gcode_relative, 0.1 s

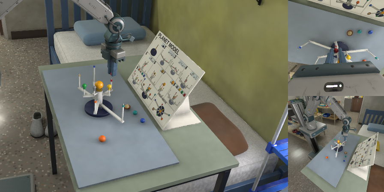R 631 35 167, 0 0 -100, 39 -92 0, 14. Base. Camera 326 -1138 865, 31 77 -56, 95 -31 9

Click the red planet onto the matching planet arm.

G91 G1 X-0.4 Y0.0 Z-2.6 A0.0 B0.0 C0.0 S0.0
